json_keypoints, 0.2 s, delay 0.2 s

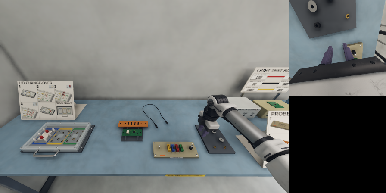R 645 -331 92, 0 0 -100, -100 -3 0, 33. Base. Camera 258 2 609, 82 2 -57, 2 -100 0
{"arm": {"points": [644.9, -330.5, 211.8, 671.2, -329.8, 91.8, 618.0, -331.2, 91.9]}, "base": [0.0, 0.0, 0.000]}

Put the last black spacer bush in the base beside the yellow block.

{"arm": {"points": [700.7, -393.7, 203.5, 726.0, -393.8, 83.4, 674.6, -395.2, 83.5]}}
